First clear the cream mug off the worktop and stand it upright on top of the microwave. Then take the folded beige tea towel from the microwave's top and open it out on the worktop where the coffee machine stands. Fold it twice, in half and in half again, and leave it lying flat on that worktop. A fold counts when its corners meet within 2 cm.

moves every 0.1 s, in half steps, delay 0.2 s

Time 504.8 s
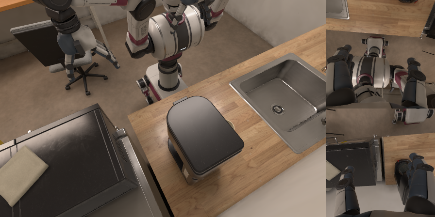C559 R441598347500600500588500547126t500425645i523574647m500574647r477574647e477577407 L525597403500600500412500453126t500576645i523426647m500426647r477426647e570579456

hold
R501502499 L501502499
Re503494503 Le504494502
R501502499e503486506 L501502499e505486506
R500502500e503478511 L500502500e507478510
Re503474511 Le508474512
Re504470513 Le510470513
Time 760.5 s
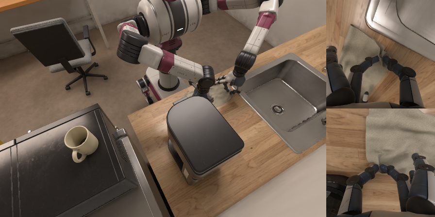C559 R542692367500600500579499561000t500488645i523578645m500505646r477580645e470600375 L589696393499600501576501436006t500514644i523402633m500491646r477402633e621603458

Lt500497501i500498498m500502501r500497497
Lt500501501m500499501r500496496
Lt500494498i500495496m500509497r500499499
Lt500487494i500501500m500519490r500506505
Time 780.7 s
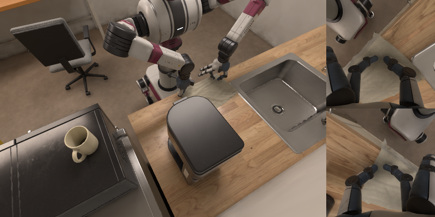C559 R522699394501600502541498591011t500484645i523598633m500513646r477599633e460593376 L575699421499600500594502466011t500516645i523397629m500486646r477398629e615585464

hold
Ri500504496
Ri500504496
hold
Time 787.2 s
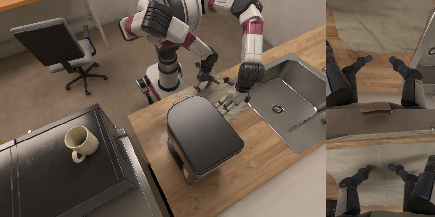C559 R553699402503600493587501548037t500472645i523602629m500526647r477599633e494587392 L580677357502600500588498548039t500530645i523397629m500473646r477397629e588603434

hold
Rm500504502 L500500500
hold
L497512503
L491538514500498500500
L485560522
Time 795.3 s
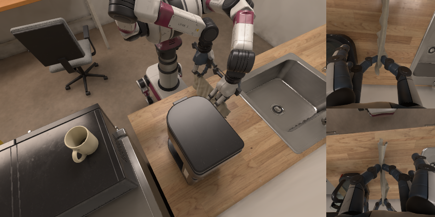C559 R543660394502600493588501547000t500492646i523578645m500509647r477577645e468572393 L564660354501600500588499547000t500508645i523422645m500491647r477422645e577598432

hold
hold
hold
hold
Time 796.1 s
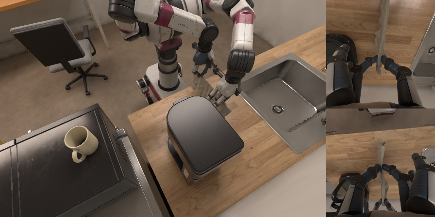C559 R543660394502600493588501547000t500492646i523578645m500509647r477577645e468572393 L564660354501600500588499547000t500508645i523422645m500491647r477422645e577598432

R540548520 L539548521
R546546525 L546544525
R547544527 L547542527
R547544527 L550544527
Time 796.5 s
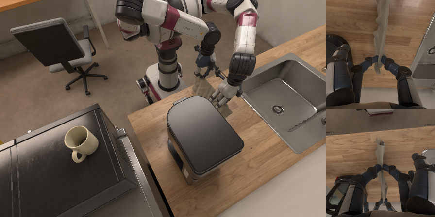C559 R548667396502600493588502547000t500492646i523578645m500509647r477577645e475574393 L569666357501600500588499547000t500508645i523422645m500491647r477422645e583598434

R549548525 L549548525
R547550524e558534506 L549550525
R546552525 L546552525
R545552524 L545552524
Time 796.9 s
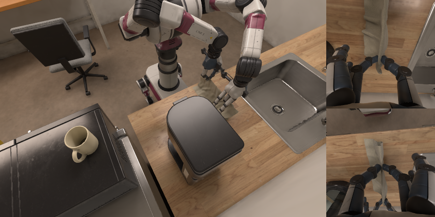C559 R558676402502600493588502547000t500492646i523578645m500509647r477577645e489579396 L579676362501600500588499547000t500508645i523422645m500491647r477422645e593598438

R545552524 L545554524
R545552524 L545552524
R539546521 L539546521
R529534516e531532507 L529536516
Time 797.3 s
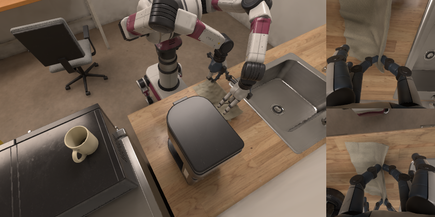C559 R568688407502600493588502547000t500492646i523578645m500509647r477577645e501587398 L589688367501600500588499547000t500508645i523422645m500491647r477422645e601601441

R517518509e510538482 L517518509
Re491546459
Re482556449
R497502500e483564450
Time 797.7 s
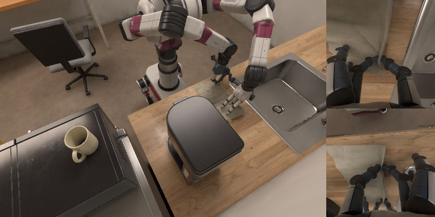C559 R574695411502600493588502547000t500492646i523578645m500509647r477577645e508595399 L595695371501600500588499547000t500508645i523422645m500491647r477422645e605604442

Re484570454
R503500500t500514493i500501500m500479489r500501500e488568464 L503500500t500486493m500520490r500499500
R507508504t500505496i500508496m500489494r500508496e500550483 L505508506t500495496i500493496m500510494r500493496
R514514506t500489499i500514492m500507498r500517491 L515514507t500511499i500486492m500493499r500483491
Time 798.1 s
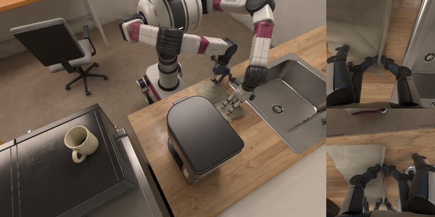C559 R574695410502600493588501547000t500492646i523578645m500509647r477577645e504608388 L596695371501600500588499547000t500508645i523422645m500491647r477422645e605604443

R513512507t500479499i500519488m500518499r500518489 L514512506t500521500i500477485m500482500r500484490
R508506506t500477500i500514491m500520500r500516488 L507506504t500523500m500479501r500487491
R506502503t500484500i500511492m500515501r500510492 L504502504t500516500i500488491m500485501r500493495
R510502505t500492500i500507494r500509492 L508502506t500507500m500494500r500493495
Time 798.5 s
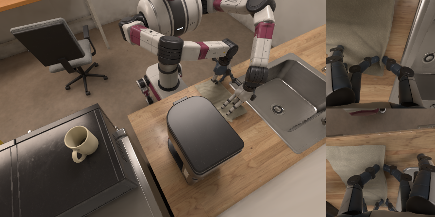C559 R577697412502600493588502547010t500486644i523590639m500514645r477593637e505615387 L598697372501600500588499547011t500515645i523409638m500486646r477407638e607605443

R518502510m500502500 L517500509
R525500515r500504496 L525500512
R528500515r500503497e522520515 L528500515r500496496
R527500513r500503497e521522513 L527500513
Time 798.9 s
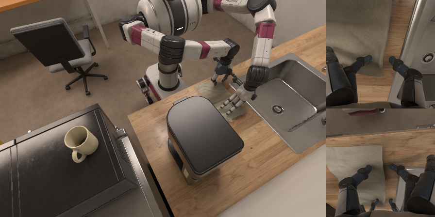C559 R579698413502600493588501547040t500470645i523601630m500528646r477600631e508615388 L600698373501600500588499547040t500529645i523397629m500472647r477402633e608605444

R515500507r500504496e510510507 L517498509
Re503502503
L500500500
hold
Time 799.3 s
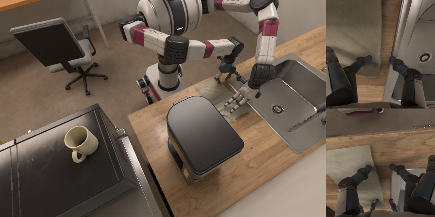C559 R584698415502600493588502547041t500470645i523602629m500528646r477600631e511618391 L605697376501600500588499547040t500529645i523397629m500472646r477398630e611604447

R500494500 L500494500
R504464502 L504464502
R503436503500498500500 L504436504500504500500
R492430500501488501500e483468494 L500430506500518500500
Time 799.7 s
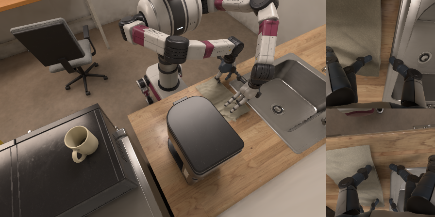C559 R584697415502600493588501547041t500470645i523602629m500528646r477600631e511618391 L605697376501600500588499547040t500529645i523397629m500472646r477398629e611604447

R475438494503478503500e471476481 L493438507501530501500
R457444483506474503500 L487444510501536501500
R441448479506474503500 L483446514500536500500
R428450477503474503500 L478450518500536500500
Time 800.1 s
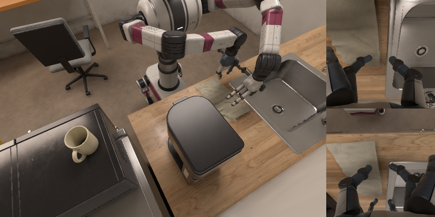C559 R583685416502600494585501552041t500470645i523602629m500528646r477600631e508611390 L605685377501600500592499539040t500529645i523397629m500472646r477398629e612598451

R423454474503474503500e426478460 L475456521501538501500
R423462471504474504500e427490461 L477462519501538501500
R430468470504472504500e434492468 L477466516501536501500
R441474473504470504500e441492476 L478474515500536500500
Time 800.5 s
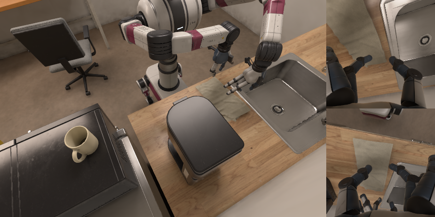C559 R568673410502600497572501570041t500470645i523602629m500528646r477600631e494605382 L601673381501600500600499509040t500529645i523397629m500472646r477398629e613592456

R453478476503468503500e450502479 L480478514500536500500
R460480472501466501500 L481480512501536501500
R464482471500464503500 L481482512501534501500
R468484467500464503500 L481484512500534500500
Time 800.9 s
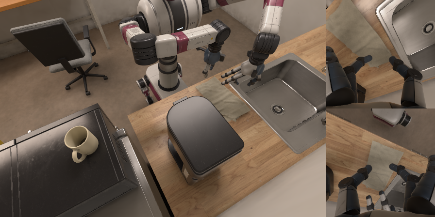C559 R555667405501600500554500584041t500470645i523602629m500528646r477600631e480604376 L596667384501600500598499481040t500529645i523397629m500472646r477398629e614589459

R471484464499464501500 L481484509500536500500
R474484461500462500500 L481484509500536500500
R477486458500462500500e471512489 L481486509500534500500
R481488457500464500500e475512491 L481488509500534500500
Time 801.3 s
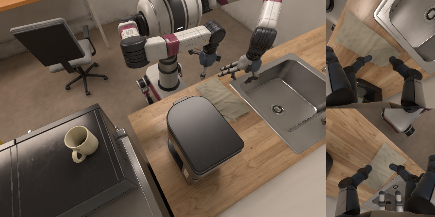C559 R548663398500600500530500595041t500470645i523602629m500528646r477600631e472604373 L592663387500600500590500456040t500529645i523397629m500472646r477398629e614588461

R486490456499464501500e482512492 L481490509501534501500
R489492453499464501500 L480490508501534501500
R491494450499464501500 L480492508500534500500
R497494450500462500500 L480494508500536500500
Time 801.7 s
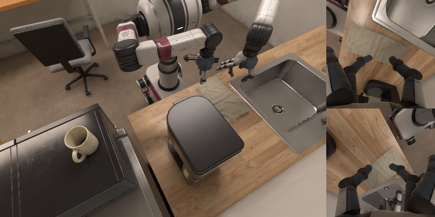C559 R543660389501600500502500600041t500470645i523602629m500528646r477600631e466607371 L588660389500600500575500434040t500529645i523397629m500472646r477398629e615587462

R498496455500466500500 L483498508501532499500
R499500473500480500500 L490500504501518499500
L497500500500506500500
R500500500 L500500500
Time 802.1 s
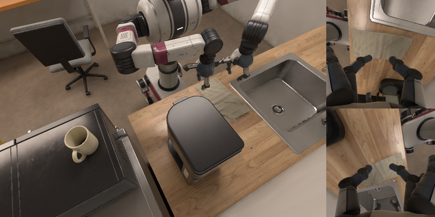C559 R542659379500600501478500598041t500470645i523602629m500528646r477600631e463608370 L584659390500600500559500419040t500529645i523397629m500472646r477398629e615588462

hold
hold
R500502500499502499500t500499500m500501500 L499502499t500501500m500499500
R494516500499508490500t500490500m500510500 L497512497t500503500m500497500
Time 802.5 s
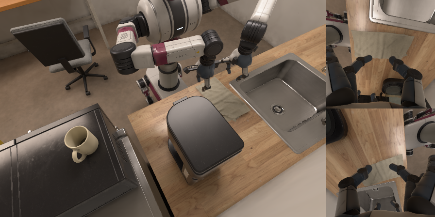C559 R542659377500600500473500596041t500470645i523602629m500528646r477600631e463609370 L583659391500600500554500416040t500529645i523397629m500472646r477398629e615588462

R487530498499514479500t500482500m500518500e447530487 L497524494
R482538495501518472500t500477500m500523500 L495530491
R482538498501520472500 L495530491500502500500
R483538500502520473500 L495530494
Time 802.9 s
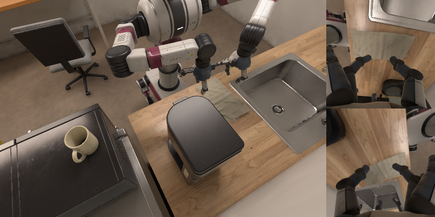C559 R541662377508600499478502598055t500464645i523602629m500536647r477600631e458611369 L583661390500600500554500416043t500531645i523397629m500470646r477398629e615589461

R484536498502518473500 L496530496
R482538498501518472500 L495532494
R482538498501518472500e436540505 L495530491
R483538500502518473500e438546507 L495530491
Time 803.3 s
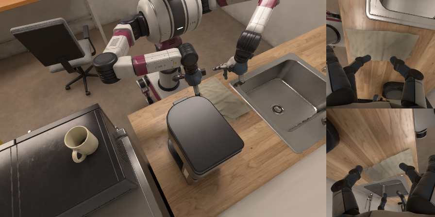C559 R538671376530595497495505600088t500447645i523602629m500553646r477600631e443618368 L582669388500600500554500416045t500532645i523397629m500469646r477398629e614591458

R484538498502520473500 L496530493
R484538498499520473500 L496530493
R483538500499518473500 L495528494497502500500
R482540501501518472500 L495530494
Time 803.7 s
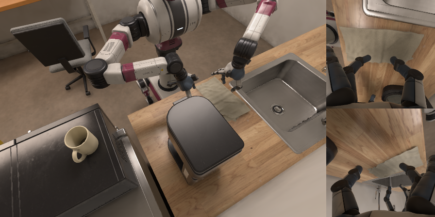C559 R534679376548587491511504599089t500446645i523602629m500553646r477600631e429627369 L581675386500600500554500416045t500532645i523397629m500469646r477398629e614594455

R483536500501518475500 L496528493
R490524501502510484500 L497518494
hold
R500500500499500499500
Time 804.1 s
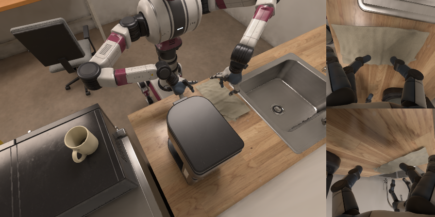C559 R531687376561577484524500597089t500446645i523602629m500553646r477600631e418635373 L579681385500600499553499415045t500532645i523397629m500469646r477398629e613597453

hold
hold
hold
hold
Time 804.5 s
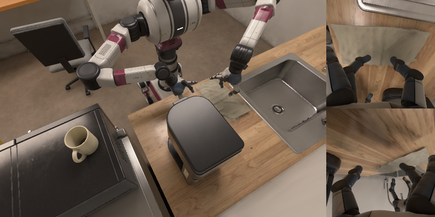C559 R531687376563576484524500597089t500446645i523602629m500553646r477600631e416636374 L579682385500600499553499415045t500532645i523397629m500469646r477398629e613597453

L504500493500484500500t500509500m500492500
L509502486500468500500t500510500m500490500
L512504483500462500500
L510504482500462500500m500496500
L510502482500462500500
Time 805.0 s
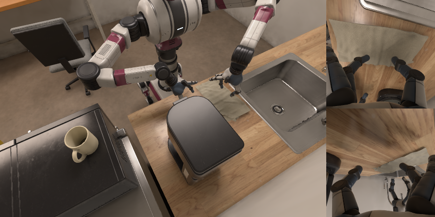C559 R531687376563576484524500597089t500446645i523602629m500553646r477600631e416636374 L580682384500600499559499420051t500535645i523397629m500466647r477398629e613597452

L510504485500460500500
L510504485500460500500
L509504483500462500500
L509504483500462500500
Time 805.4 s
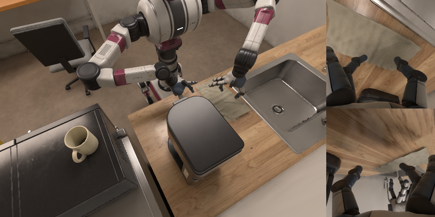C559 R531687376563576484524500597089t500446645i523602629m500553646r477600631e416636374 L583683380501600500582499443064t500542645i523397629m500460647r477398629e610598450

L510502485500462500500
L510502485500462500500
L510504485500462500500
L509504483500462500500
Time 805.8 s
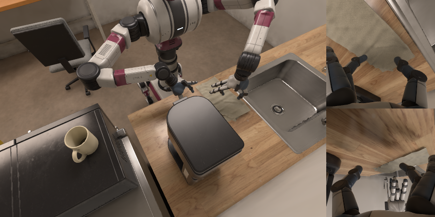C559 R531687376563576484524500597089t500446645i523602629m500553646r477600631e416636374 L585683377500600500595500469064t500542645i523397629m500460647r477398629e608598448

L507504485499462501500
L509504483500462500500
L512506481500462500500
L512508478500462500500
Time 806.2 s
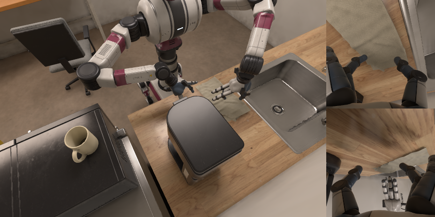C559 R531687376563576484524500597089t500446645i523602629m500553646r477600631e416636374 L587684373500600500600500497064t500542645i523397629m500460647r477398629e606599445

L512508478500462500500
L512508481499462499500
L510508479499462499500
L510508479500462500500
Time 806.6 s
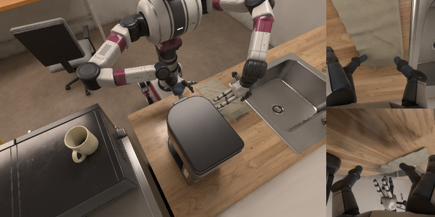C559 R531687376563576484524500597089t500446645i523602629m500553646r477600631e416636374 L589686369500600501597500526064t500542645i523397629m500460647r477398629e603602442

L510510479500462500500
L510510479500462500500
L509510480499462499500
L509510480499462499500
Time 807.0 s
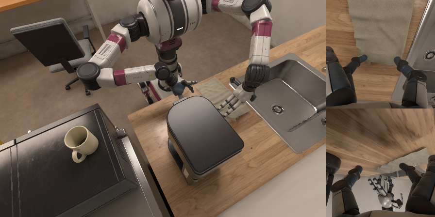C559 R531687376563576484524500597089t500446645i523602629m500553646r477600631e416636374 L591687364500600501585500553064t500542645i523397629m500460647r477398629e600605439

L509508480500462500500
L509510480500462500500
L508514482500464500500
L506524486499474499500
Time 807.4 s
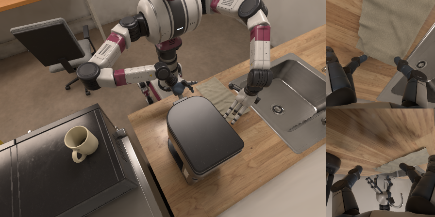C559 R531687376563576484524500597089t500446645i523602629m500553646r477600631e416636374 L593689360500600501566500575064t500542645i523397629m500460647r477398629e597609436

L503534492499486499500
L503524497500494500500
hold
hold
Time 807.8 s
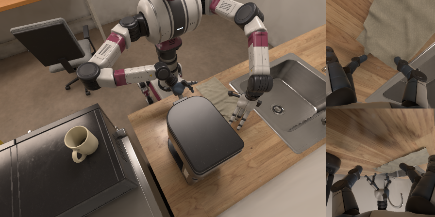C559 R531687376563576484524500597089t500446645i523602629m500553646r477600631e416636374 L595694357500600500550500586064t500542645i523397629m500460647r477398629e595614433

R500500500
hold
L501500499
hold
hold
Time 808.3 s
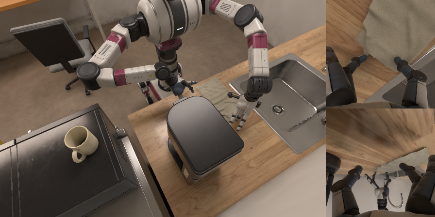C559 R531687376563576484524500597089t500446645i523602629m500553646r477600631e416636374 L595695357500600501550499587064t500542645i523397629m500460647r477398629e595615433

L499510501
L499518501500502500500
L500520500
L500516500
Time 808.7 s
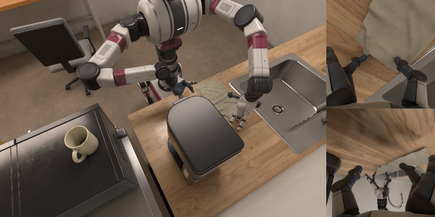C559 R531687376563576484524500597089t500446645i523602629m500553646r477600631e416636374 L595696357500600501550499587064t500542645i523397629m500460647r477398629e595615433

hold
L500504500t500502500m500498500
L499504499500504500500m500497500
L496504498500510500500t500504500m500495501
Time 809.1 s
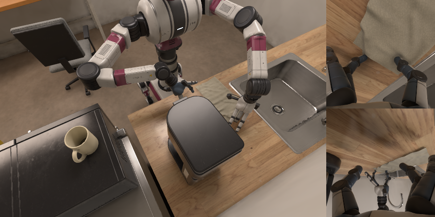C559 R531687376563576484524500597089t500446645i523602629m500553646r477600631e416636374 L595699357500600500551500586064t500542645i523397629m500460646r477398629e595617432

L493504498501512499500t500504500m500494501
L493504498501512499500t500505500m500493501
L493504498500510500500t500505500m500493500
L493506498500510500500m500492500
